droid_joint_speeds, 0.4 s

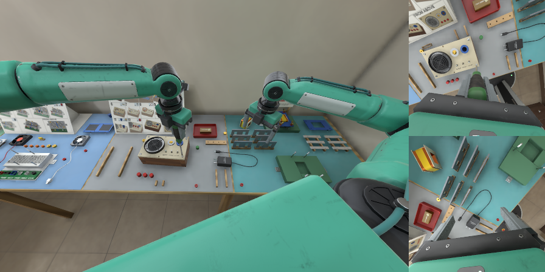R joints 76 79 -73 129 90 -94 -61, 424 -373 185, 0 0 -100, -94 -34 0, 110. L joints 106 12 -99 104 102 -80 38, 484 -56 233, 3 -2 -100, -78 -62 -1, 29. Torso joints 625. Base. Head -20 49. Camera 128 -29 611, 62 -23 -75, -34 -94 0

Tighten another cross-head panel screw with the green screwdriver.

[0.00, 0.00, 0.00, 0.00, 0.00, 0.00, 0.00, 0.00, 0.17, -0.04, -0.18, 0.00, 0.12, 0.12, 2.12, 1.00, 0.000, 0.000, 0.000, 0.000, 0.00, 0.00]
